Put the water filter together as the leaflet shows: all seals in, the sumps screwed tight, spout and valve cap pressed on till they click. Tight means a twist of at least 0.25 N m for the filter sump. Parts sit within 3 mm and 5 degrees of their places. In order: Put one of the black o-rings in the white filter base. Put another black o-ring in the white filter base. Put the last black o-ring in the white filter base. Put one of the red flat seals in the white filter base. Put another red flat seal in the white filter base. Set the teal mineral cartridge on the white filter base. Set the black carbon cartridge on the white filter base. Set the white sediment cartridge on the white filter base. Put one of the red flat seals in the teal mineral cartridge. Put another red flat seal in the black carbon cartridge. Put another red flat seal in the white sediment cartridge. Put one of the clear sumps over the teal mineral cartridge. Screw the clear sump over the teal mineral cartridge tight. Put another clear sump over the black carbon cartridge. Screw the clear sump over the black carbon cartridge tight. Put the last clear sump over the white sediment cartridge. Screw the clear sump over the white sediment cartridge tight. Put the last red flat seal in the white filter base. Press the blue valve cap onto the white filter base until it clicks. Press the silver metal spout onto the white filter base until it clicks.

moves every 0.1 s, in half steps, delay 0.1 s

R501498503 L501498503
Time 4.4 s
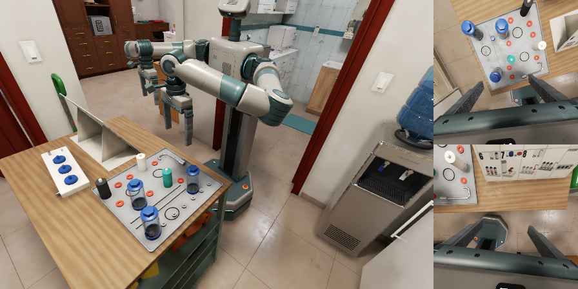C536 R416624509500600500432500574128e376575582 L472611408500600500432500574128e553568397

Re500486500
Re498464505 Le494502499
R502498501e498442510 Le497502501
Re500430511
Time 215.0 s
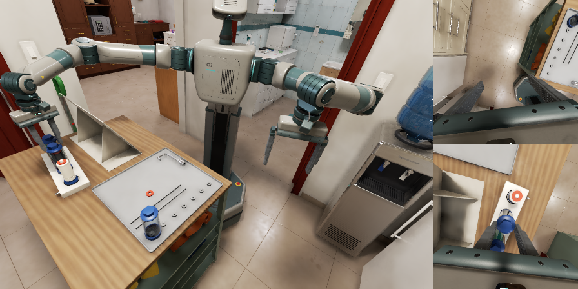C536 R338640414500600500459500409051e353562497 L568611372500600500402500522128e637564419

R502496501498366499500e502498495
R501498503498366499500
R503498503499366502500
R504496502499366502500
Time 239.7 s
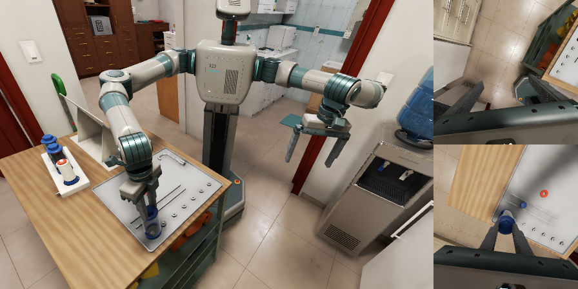C536 R456648348500600500532500595037e416570423 L589611380500600500400500509128e651564436

R498456504
R498470504
hold
hold
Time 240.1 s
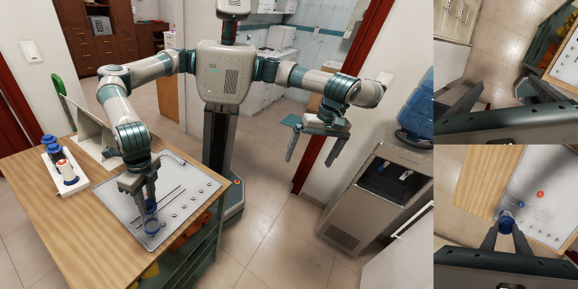C536 R456640348500600500532500595037e416567423 L589611380500600500400500509128e651564436

hold
R497482503
R491466505500498500500
R475444513500492500500e489468506
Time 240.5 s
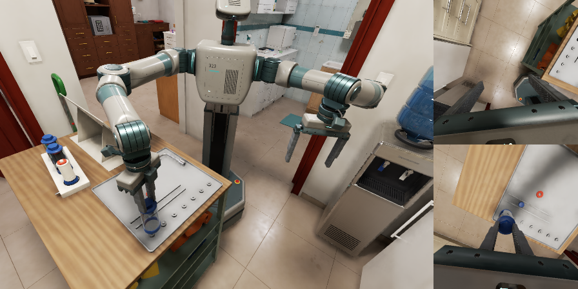C536 R456638348500600500532500595037e415565423 L589611380500600500400500509128e651564436

R453434523500482500500
R424440538500470500500
R401454550500462500500
R388468559501456498500
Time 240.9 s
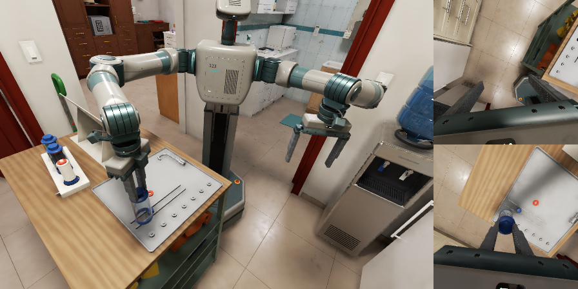C536 R445628353500600500518500598037e405559429 L590611380500600500400500509128e651564436

R385472560501454498500
R387472561502454501500
R388470559502454501500
R390470558502456501500
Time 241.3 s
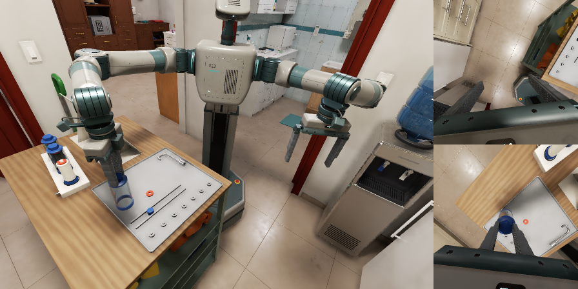C536 R428624361500600500494500600037e392558437 L589611380500600500400500509128e651564436

R390470558500456500500
R389474562500454500500e436490563
R386474563500454500500
R384474562502454501500
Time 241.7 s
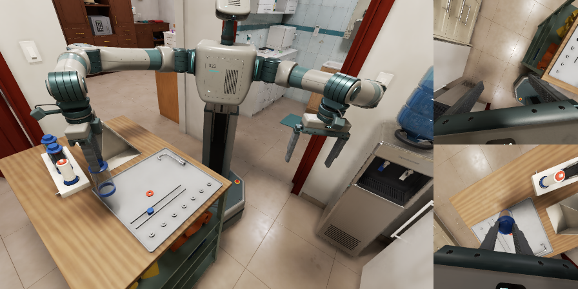C536 R409620371500600500467500594037e379557449 L589611380500600500400500509128e651564436

R386470563502454501500
R386470563502454501500
R389470562500454500500
R387470561500454500500
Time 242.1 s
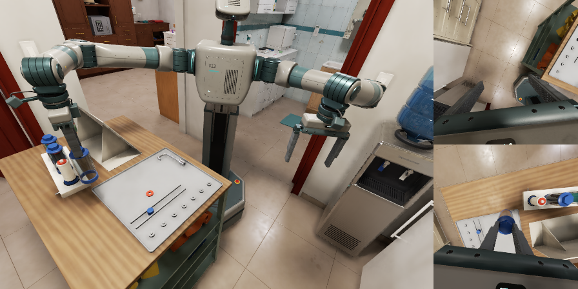C536 R387615382500600500440500580037e366556465 L589611380500600500400500509128e651564436

R387470561500454500500
R385470560501456503500
R388472559501456503500
R397474554501458503500e480492544
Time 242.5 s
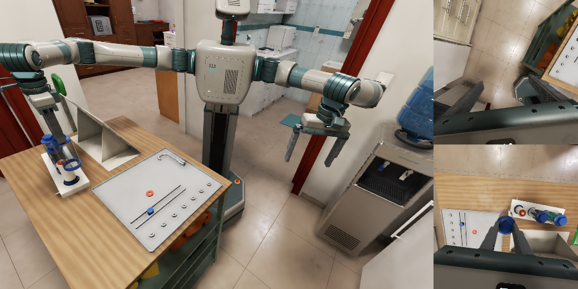C536 R367610392500600500421500561037e360557476 L589611380500600500400500509128e651564436

R411480547500462500500
R436496535500474500500
R461512524500484500500
R483516512
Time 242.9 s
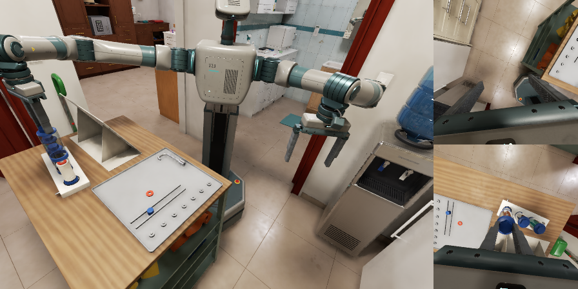C536 R354608398501600500411500546037e357556481 L589611381500600500400500509128e651564436

R498512505
hold
hold
hold
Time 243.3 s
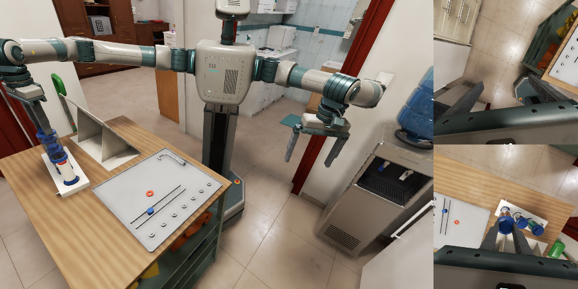C536 R353611399500600501411500545037e357557483 L589611380500600500400500509128e651564436

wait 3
R504496502
hold
R505496502
hold
hold
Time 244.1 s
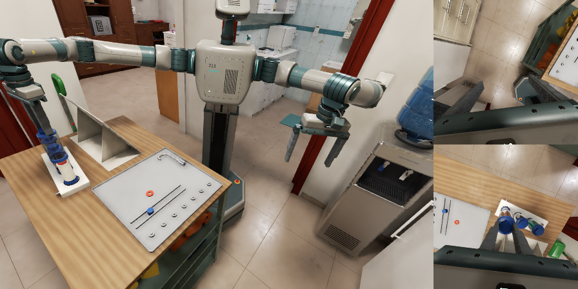C536 R354611399500600500411500545037e357557483 L589611380500600500400500509128e651564436

hold
R502504501
R504512500
R504530500
R504548502
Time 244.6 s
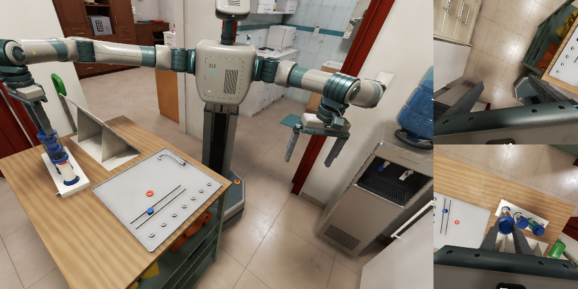C536 R354611398500600500411500545037e357558483 L589611380500600500400500509128e651564436

R501570503
R500586504
R500590504
R502584505
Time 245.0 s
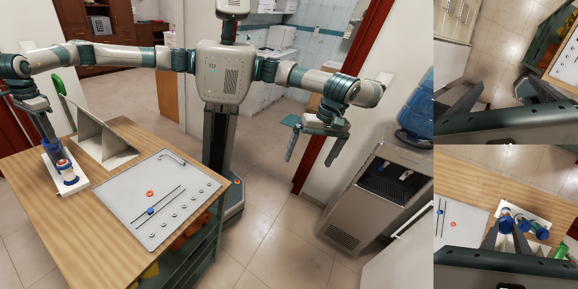C536 R354625398500600501411500545037e356563484 L589611380500600500400500509128e651564436

R503564503
R504546502
R504532502
R504526502
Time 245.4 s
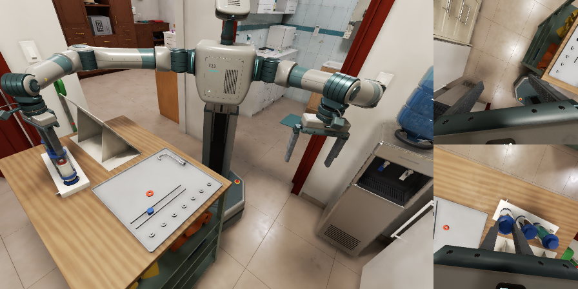C536 R354636398500600501411500545037e356567484 L589611380500600500400500509128e651564436

R502520501
R501516503
hold
R503502503499502502500
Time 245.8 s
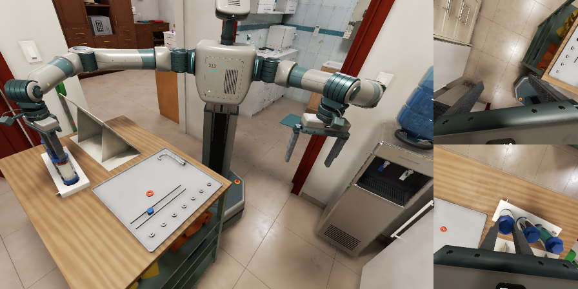C536 R354640398500600500411500545037e355568484 L589611380500600500400500509128e651564436

R504500502500516500500
R502502501500536500500
R504502502500570500500e504494491
R504502502500600500500
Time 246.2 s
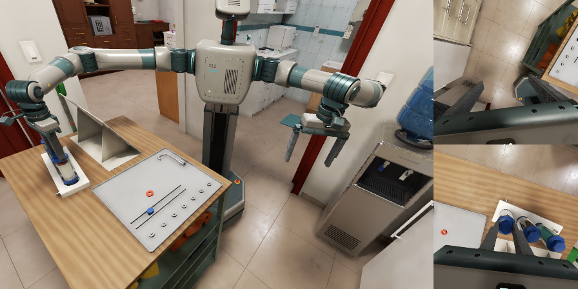C536 R354640398500600500417500555037e355568484 L589611381500600500400500509128e651564436

R504502502500622500500
R502502501500632500500
R504500502500636500500
R504500502500636500500
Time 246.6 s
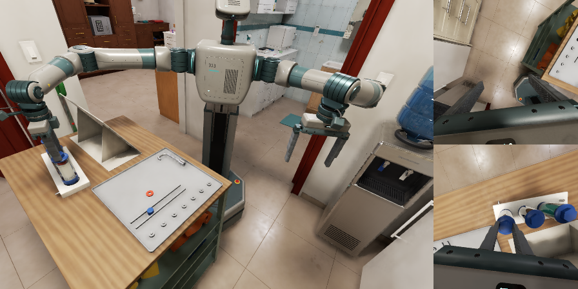C536 R354640398500600500462500593037e356567484 L589611381500600500400500509128e651564436

R502500501500636500500e504496491
R502500501500636500500
R502500501500636500500
R502500501500636500500
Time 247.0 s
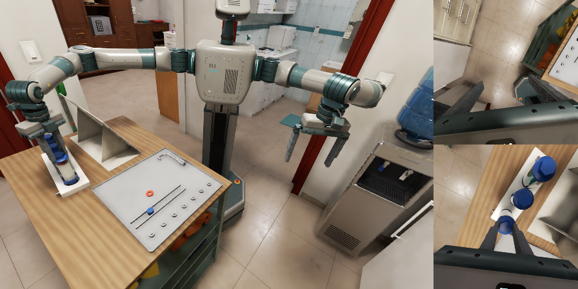C536 R354640398500600500541500591037e356567483 L589611381500600500400500509128e651564436

R502500501500634500500
R502500501500634500500
R502500501500636500500e504494491
R502500501500636500500
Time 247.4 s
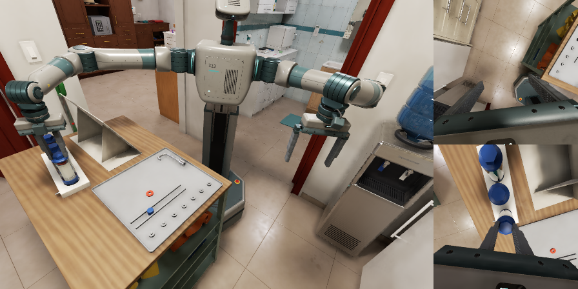C536 R354640398500600500597500526037e356567483 L589611380500600500400500509128e650564436

R502500501500636500500
R502498501500636500500
R501498503500636500500
R501498503500634500500
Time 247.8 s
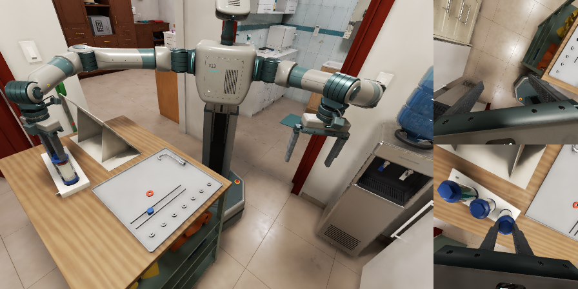C536 R354640398500600500585500448037e356567483 L589611380500600500400500509128e650564436

R501498503500634500500
R501498503500634500500e502498495
R501498503500634500500
R503498503500634500500
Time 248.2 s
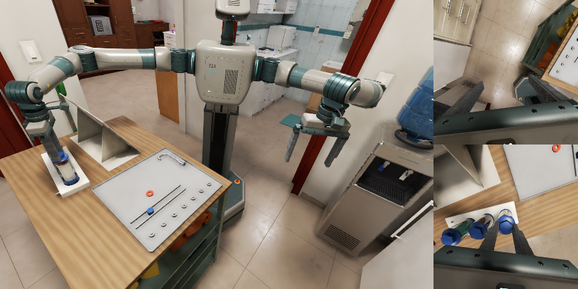C536 R354640398500600500522500402037e356567484 L589611380500600500400500509128e651564436

R503498503500634500500
R503498503500630500500e502496495
R503498503500614500500
R503498503500596500500
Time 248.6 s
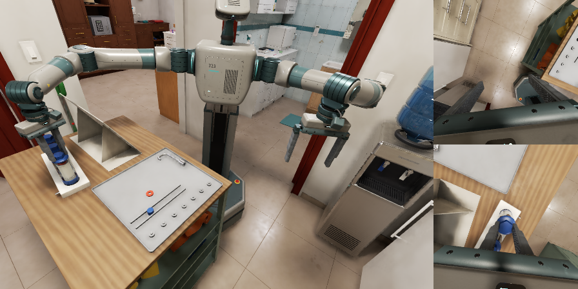C536 R354640398500600500447500415037e355566484 L589611380500600500400500509128e651564436

R503496503500570500500
R503496503500546500500
R503496503500524500500
hold
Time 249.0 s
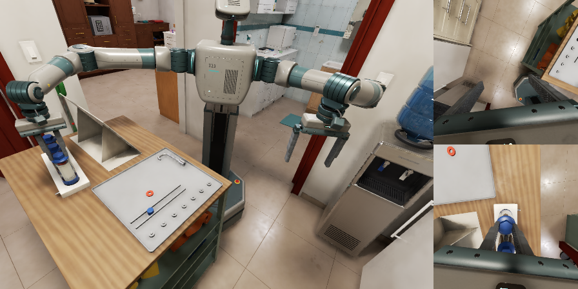C536 R354641398500600500419500441037e355566484 L589611380500600500400500509128e651564436

hold
hold
R503496503500500500515
R503496503500500500513
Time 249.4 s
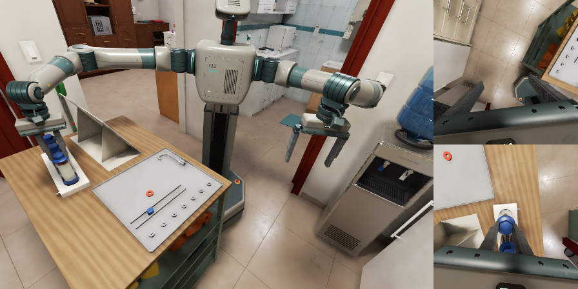C536 R354641398500600500416500445039e355566484 L589611380500600500400500509128e651564436

hold
hold
R500498500500496500500
R500494500500484500500
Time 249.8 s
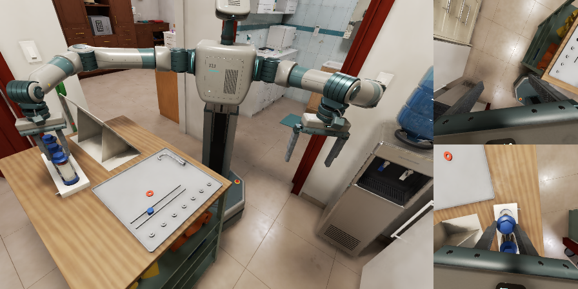C536 R354640399500600500416500445050e355566484 L589611381500600500400500509128e651564436

R503490499500464500500
R502490501500432500500
R502492501499400502500
R501496503499378502500e502496495
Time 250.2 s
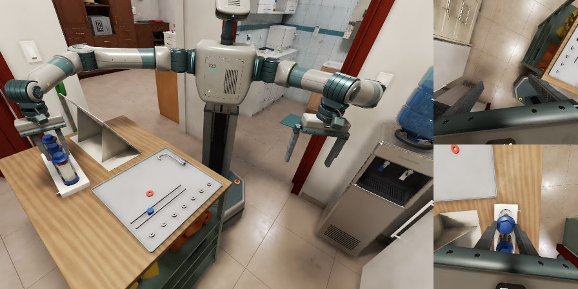C536 R354639398500600500433500426050e355566484 L589611380500600500400500509128e651564436

R501498503499368502500
R501498503500366500500
R502498501500366500500
R502498501500366500500
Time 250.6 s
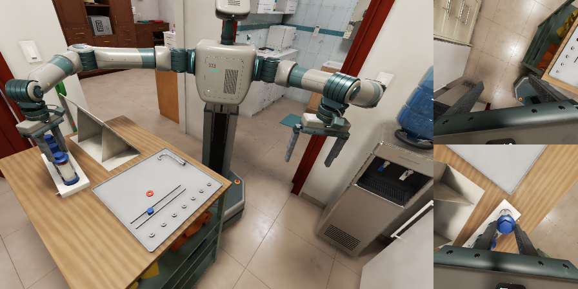C536 R354639398500600500494500400050e355566484 L589611380500600500400500509128e651564436

R504498502500366500500
R503498503500366500500e503498493
R501496503500366500500
R501496503500366500500
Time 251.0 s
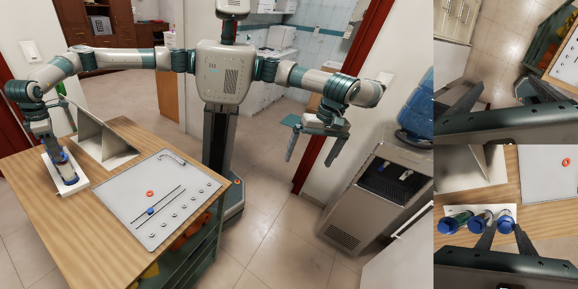C536 R354640398500600500567500426050e356567484 L589611380500600500400500509128e651564436

R501496503500366500500
R501498503500366500500
R501498503498366499500
R501498503498364499500e502500496
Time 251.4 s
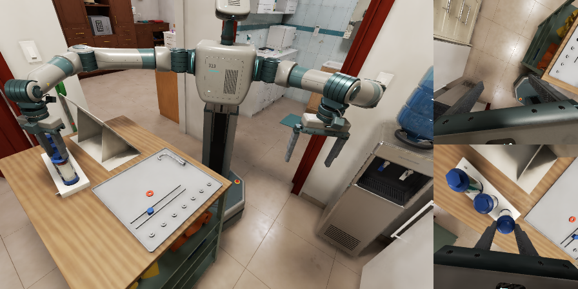C536 R354639398500600500600500506050e356567484 L589611380500600500400500509128e651564436

R502498501500364500500
R502496501500366500500
R502496501500366500500
R502496501500366500500
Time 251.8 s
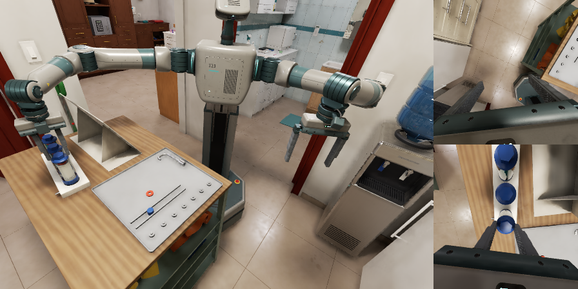C536 R354639398500600500565500576050e356567484 L589611380500600500400500509128e651564436

R501498503500366500500e503500493
R501498503500366500500
R501498503500366500500
R501498503500368500500
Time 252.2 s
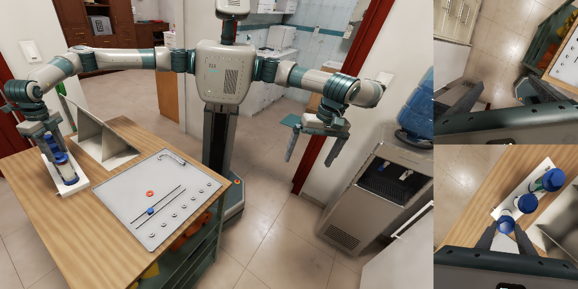C536 R354639398500600500500500600050e356567484 L589611380500600500400500509128e651564436

R501498503500372500500e503498493
R504498502500386500500
R504498502500404500500
R504498502500430500500
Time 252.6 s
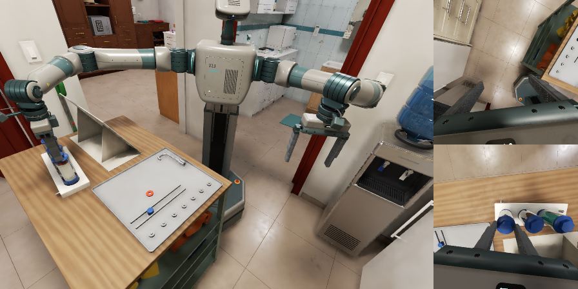C536 R354639398500600500426500568050e356567484 L589611380500600500400500509128e651564436

R501498503500454500500
R501498503500476500500
hold
hold
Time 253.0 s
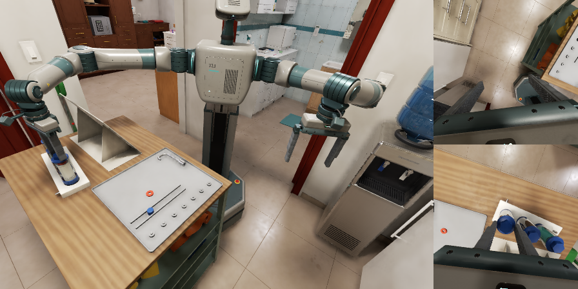C536 R354639398500600500411500545050e356567484 L589611380500600500400500509128e651564436

R501496503500500500482
hold
hold
hold
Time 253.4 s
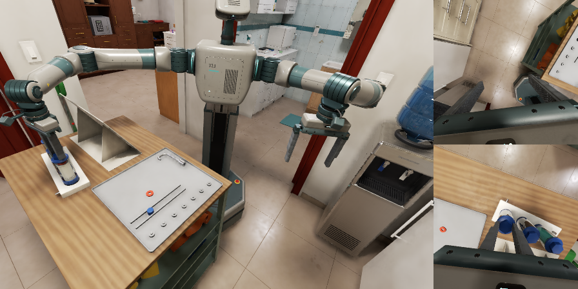C536 R354639398500600501411500545037e356567484 L589611380500600500400500509128e651564436

R502496501500502500500
R502496501500516500495
R502496501499538502500
R502496501499570502500
R502496501499600502500
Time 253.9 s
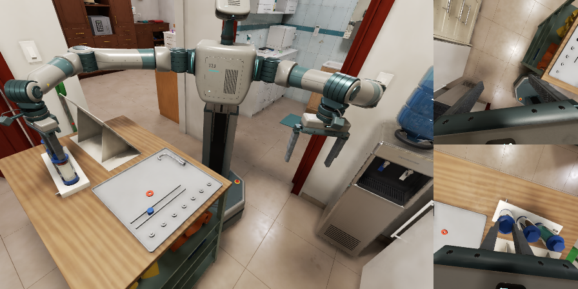C536 R354639398500600501415500552037e356567483 L589611380500600500400500509128e651564436

R502498501500620500500e503496493
R501498503500630500500
R501498503500634500500
R501496503500634500500
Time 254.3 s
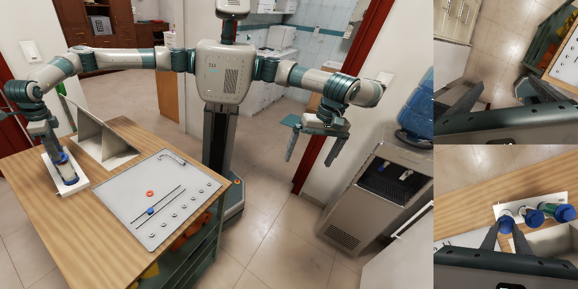C536 R354640398500600500463500593037e356567484 L589610380500600500400500509128e651563436

R501498503500634500500
R502498501500634500500e504498491
R502498501500636500500
R502498501500636500500
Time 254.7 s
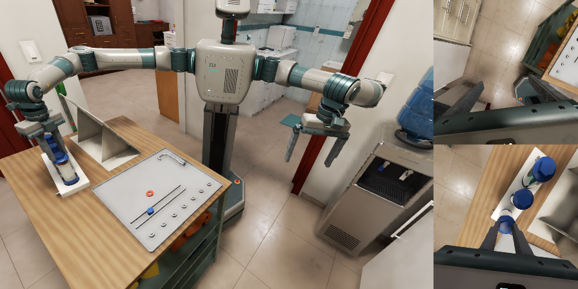C536 R354640398500600500550500587037e356567484 L589611381500600500400500509128e651564436

R502498501500634500500
R502498501500634500500e503498493
R502498501500634500500
R501498503500634500500
